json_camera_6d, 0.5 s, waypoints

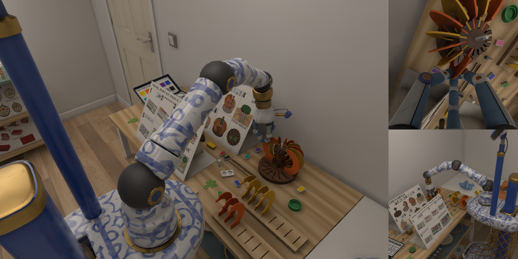R 298 40 1072, 18 87 45, -80 40 -45, 0, tips 0 -8 146, 5 4 144, -5 4 146. Base. Camera 821, -6 -80 -60
{"arm": {"position": [0.298, 0.040, 1.072], "rotation": [0.575, 0.277, -0.770, -0.798, 0.398, -0.453], "gripper": 0.000, "thumb": [0.000, -0.008, 0.146], "index": [0.005, 0.004, 0.144], "middle": [-0.005, 0.004, 0.146]}, "base": [0.000, 0.000, 0.000]}

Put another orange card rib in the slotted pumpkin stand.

{"arm": {"position": [0.298, 0.045, 1.077], "rotation": [0.574, 0.269, -0.774, -0.798, 0.398, -0.453], "gripper": 0.039, "thumb": [0.000, 0.022, 0.124], "index": [-0.026, -0.015, 0.114], "middle": [0.027, -0.016, 0.112]}, "base": [0.000, 0.000, 0.000]}
